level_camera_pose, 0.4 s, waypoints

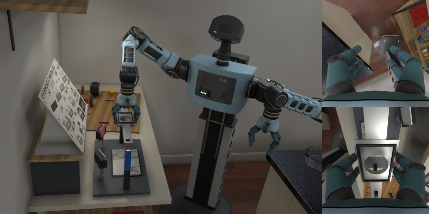R -98 708 1216, -1 100 1, -99 -1 -16, 72, tips 19 -43 131, 19 46 131, -19 46 131, -19 -43 131. L 479 679 1046, 0 100 0, -89 0 46, 60, tips 19 38 131, 19 -38 131, -19 -37 131, -19 38 131. Base. Camera 978, 4 46 89, 100 -9 0
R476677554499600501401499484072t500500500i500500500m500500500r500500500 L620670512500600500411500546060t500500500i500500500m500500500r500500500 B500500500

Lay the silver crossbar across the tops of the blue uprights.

R476679555499600501401499484058t500535492i500446483m500447484r500552482 Li500501500
